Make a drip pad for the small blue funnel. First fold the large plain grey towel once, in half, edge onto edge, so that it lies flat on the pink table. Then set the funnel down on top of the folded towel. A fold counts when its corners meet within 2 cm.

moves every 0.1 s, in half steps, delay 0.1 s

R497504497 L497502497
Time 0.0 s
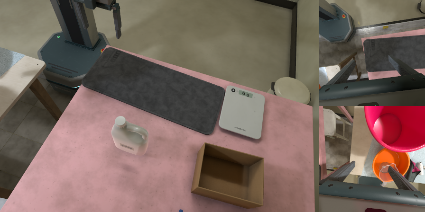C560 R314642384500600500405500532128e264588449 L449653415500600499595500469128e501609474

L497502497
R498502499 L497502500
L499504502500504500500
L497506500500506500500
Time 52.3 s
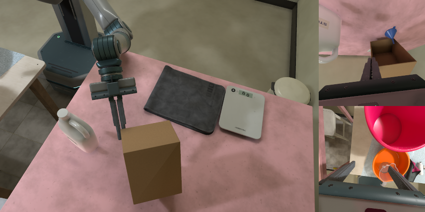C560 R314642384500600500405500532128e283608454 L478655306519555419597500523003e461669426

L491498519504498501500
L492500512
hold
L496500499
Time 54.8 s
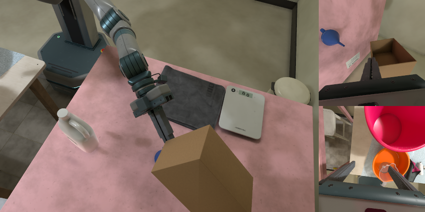C560 R314642384500600500405500532128e283608454 L517649295546536419561421500003e460653424

L552512519527500457500
L551510520528500458500
L550510522527500460500
L547510522528500461500
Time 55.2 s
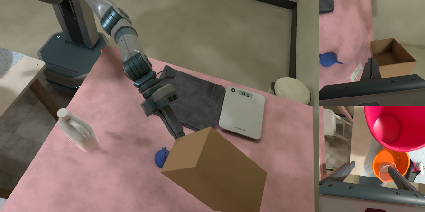C560 R314642384500600500405500532128e283608454 L526651299555536425540410486003e461652424

L546510524531502461500
L541510522533502462500
L540508521533502462500
L536508520531502464500
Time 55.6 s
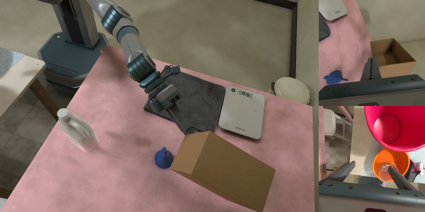C560 R314642384500600500405500532128e283608454 L534652304563536432517407466003e462650425

L534508522534504463500
L531510522534504466500
L531510522537506466500
L529510522537506469500
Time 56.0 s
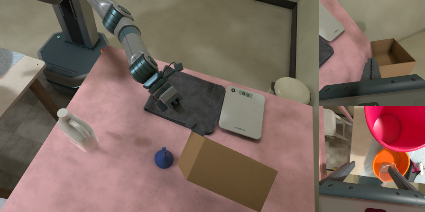C560 R314642384500600500405500532128e283608454 L539654308568536437499413450003e463650426

L529510522537506469500
L526510522539506470500
L524510521539506470500
L521512521540506472500
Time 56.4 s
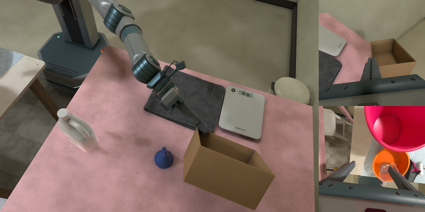C560 R314642384500600500405500532128e283608454 L544655313573537443483429432003e464650426

L520512520539508473500
L520512520541508474500
L518514519541508474500
L515514516542510476500
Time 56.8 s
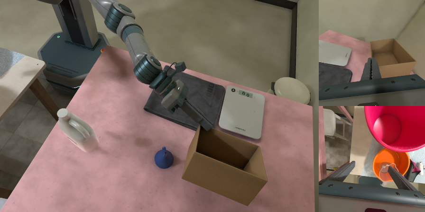C560 R314642384500600500405500532128e283608454 L547657317576539449470451418003e464649427

L514516512542510476500
L512520510541510477500
L510524506539510476500
L506526502535510480500
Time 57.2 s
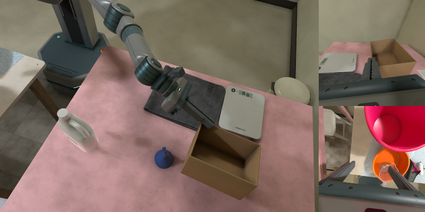C560 R314642384500600500405500532128e283608454 L550660320579540454460477411003e463649426

L503526497530510484500
L500522494522508487500
L499516492515506492500
L501510493508502494500
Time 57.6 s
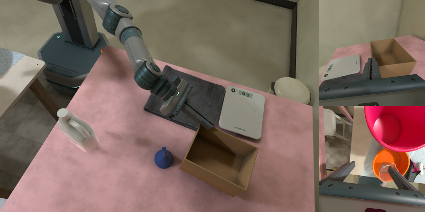C560 R314642384500600500405500532128e283608454 L550664321580540456454497411003e462650425

hold
hold
L501502493500500500500
hold
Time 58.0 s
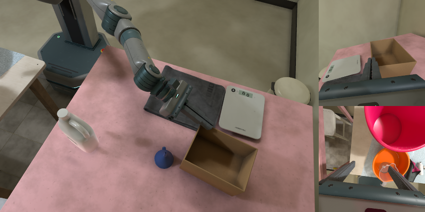C560 R314642384500600500405500532128e283608454 L550665321581540457453500412003e461650425

hold
hold
L499510492
L498520490
L499526489
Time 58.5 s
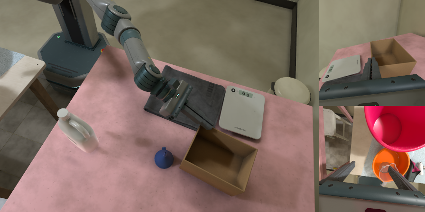C560 R314642384500600500405500532128e283608454 L550665321581541457453500412003e461650424

L502526489
L504520490
L502516491
hold
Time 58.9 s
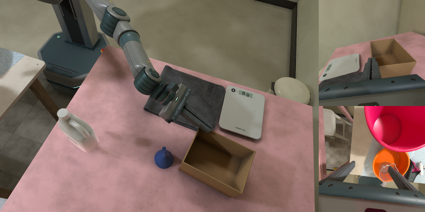C560 R314642384500600500405500532128e283608454 L550670320581541457453500412003e459651423

L501506493500500500521
hold
hold
hold
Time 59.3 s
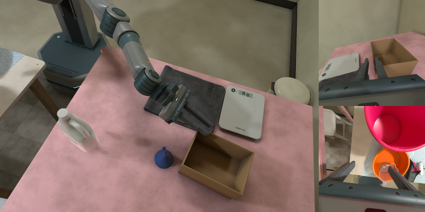C560 R314642384500600500405500532128e283608454 L550670320581541457453500412024e459652423

L502502494
L498494496
L492484501
Re489488506 L474478509502506501500e579514558
L457480516505512504500
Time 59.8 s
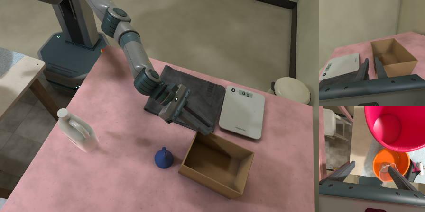C560 R314642384500600500405500532128e283608454 L549670320581541457453500412024e461652425

L446496522505520507500
L442510524508526509500
L453526523509532511500
L467534519512536513500
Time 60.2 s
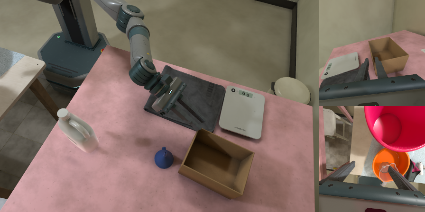C560 R314642384500600500405500532128e283608454 L542668324575544451445500416024e476656436

L484542515512538513500
L491542511512540513500
L502544501511538512500
L509544492508538509500
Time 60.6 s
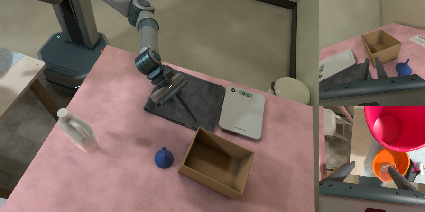C560 R314642384500600500405500532128e283608454 L538674327561552440429501429024e486657447

L520538480502530504500
L523530470497522500500
L520518467496512499500
L515510468495506496500
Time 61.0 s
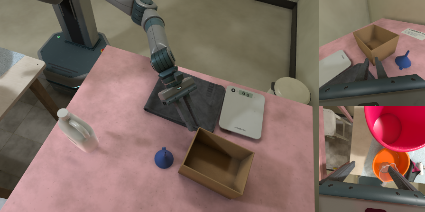C560 R314642384500600500405500532128e283608454 L541680325547555431417500444024e487657450

L510504467494502495500
L509502465491500492500
L508502460488498492500
L508502457487498491500
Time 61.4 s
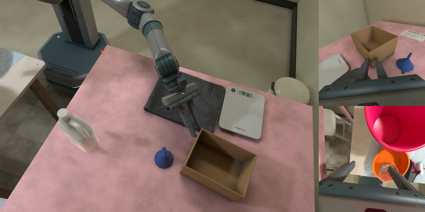C560 R314642384500600500405500532128e283608454 L543681319546552428416500446024e484658445

L506502453485498490500
L508502451485498490500
L509502455487498491500
L508502460488498492500
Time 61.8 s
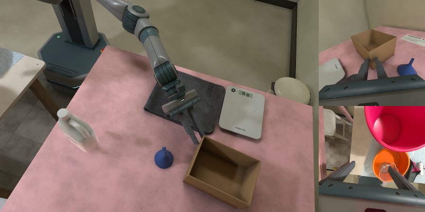C560 R314642384500600500405500532128e283608454 L545681313549543425416500445024e478660439

L507500467490498494500
L505500476492500493500
L504502483
hold
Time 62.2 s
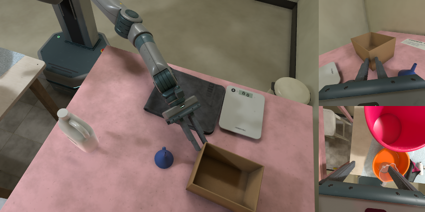C560 R314642384500600500405500532128e283608454 L546681307551537423417500445024e471660433

hold
hold
hold
L492492509505498504503
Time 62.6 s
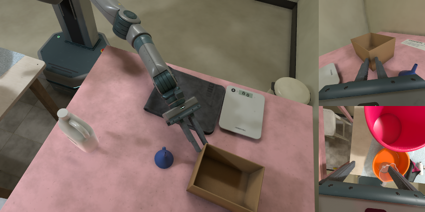C560 R314642384500600500405500532128e283608454 L546681307551536422417500445024e470660432

L479480524512498508508
L461462543521496513500
L438450547524498515507
R497502495 L417448526522498514500
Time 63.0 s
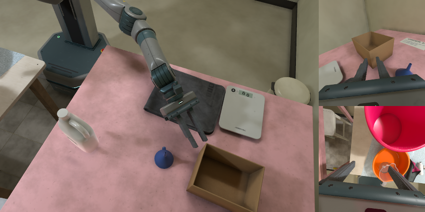C560 R314642384500600500405500532128e283608454 L541676312551545427418500443039e478658439

L402452497516498512508
L393456471512498508500
L391458458508498507508
L395460457507498504500
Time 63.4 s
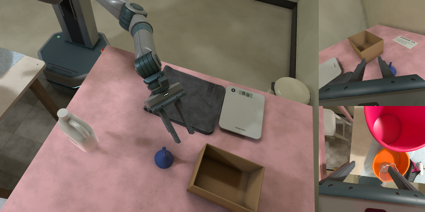C560 R314642384500600500405500532128e283608454 L526669311549553431418500443056e477655437

L402470455506498505500
L430498456506498502500
L464526459
L492540467
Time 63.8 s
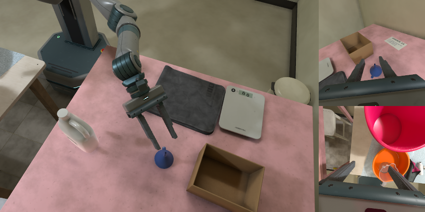C560 R314642384500600500405500532128e283608454 L512665304548557433419500442055e466651428

L502536476502500501500
L503522484
R498502496
L500504494
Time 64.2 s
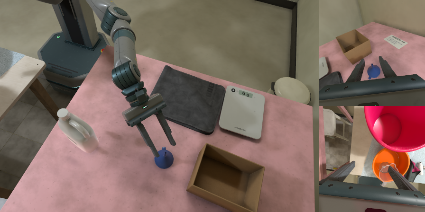C560 R314642384500600500405500532128e283608454 L512670301548558434419500442055e460651424

hold
hold
L502514494500500500492
L505528491500500500480
L506546490
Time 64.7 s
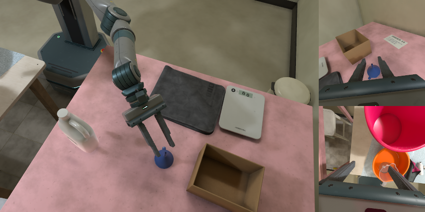C560 R314642384500600500405500532128e283608454 L512671301548558434419500442035e460651424

L508554488
L508550488
L506542490500500500497
L502530491
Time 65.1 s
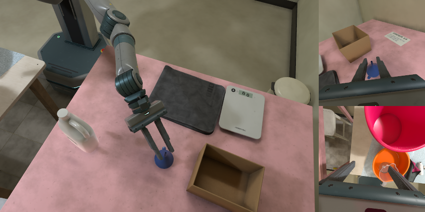C560 R314642384500600500405500532128e283608454 L513680300548558434419500442032e459654423

L502522494
hold
hold
L500502494
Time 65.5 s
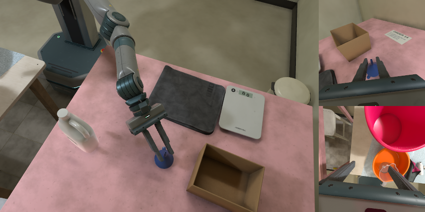C560 R314642384500600500405500532128e283608454 L514683299547558434419500442032e459656423

L500502494500500500494
hold
hold
hold
L500500494500500500474
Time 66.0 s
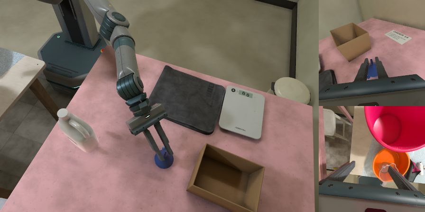C560 R314642384500600500405500532128e283608454 L514683299547558433419500442026e459656423

hold
hold
hold
L498502496
hold
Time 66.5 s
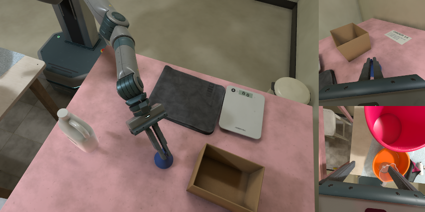C560 R314642384500600500405500532128e283608454 L514683299547558433419500442010e458656423

hold
hold
L502482501
L501460511e546484529
L510440540501498498500
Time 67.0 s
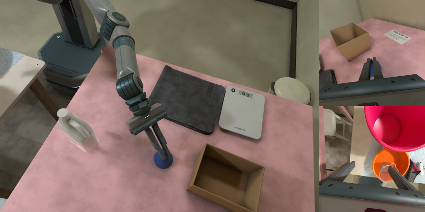C560 R314642384500600500405500532128e283608454 L513682299547558433419500442010e459656423

L519436572501494498500
L533450600500492500500
L541466615500492500500
L544482620502492501500
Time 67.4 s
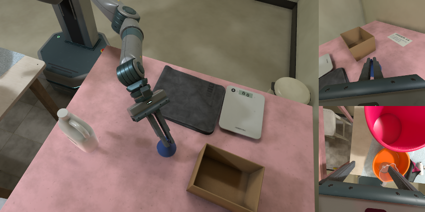C560 R314642384500600500405500532128e283608454 L516672309550557435420500440010e472655433

L546488621502492501500
L547490623502490501500
L547492623502490501500
L547492623502490501500
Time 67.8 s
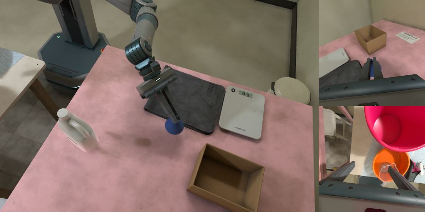C560 R314642384500600500405500532128e283608454 L524669330553557437423500436010e489655452

L547494623502490501500
L547500623502490501500
L544510620502492501500
L537528598502492501500
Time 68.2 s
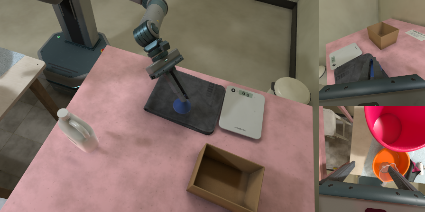C560 R314642384500600500405500532128e283608454 L533668354557557441428500431010e502649476

L525542572e530476594
L514548539e517488560
L506548518e510490540
L502538504e506490526
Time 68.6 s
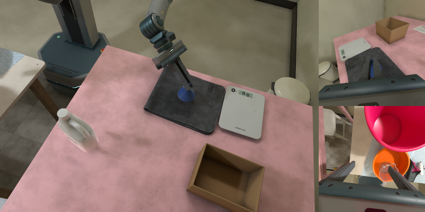C560 R314642384500600500405500532128e283608454 L537673365558557442430500429010e504646485

L499530502e506494521
L498520499e504492520
L498516499e504492517
L498510499e504492517
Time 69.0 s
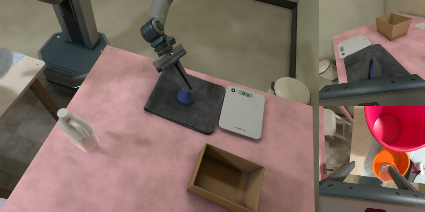C560 R314642384500600500405500532128e283608454 L538679366558558443430500429010e505646487

Le504494517
hold
hold
hold
